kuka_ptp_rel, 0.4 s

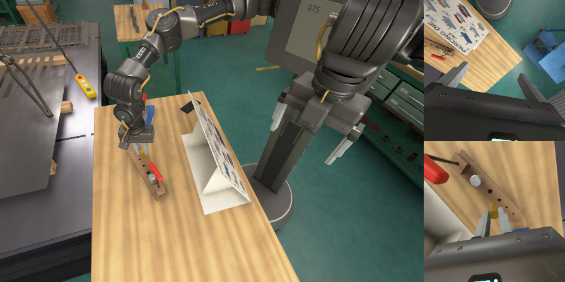R joints 78 26 -102 51 -70 2 -109, 629 -332 987, 1 -1 -100, 72 -69 1, 19. L joints 122 17 -102 97 -84 30 168, 511 132 1335, -1 0 -100, 0 100 0, 110. Torso joints 942. Base. Camera 844 169 1635, -52 -40 -76, -67 74 6

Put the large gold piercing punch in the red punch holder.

R: PTP_REL {A1 1.15, A2 9.49, A3 1.57, A4 11.62, A5 -1.45, A6 -2.34, A7 1.44}
R: GRIP(13.1)
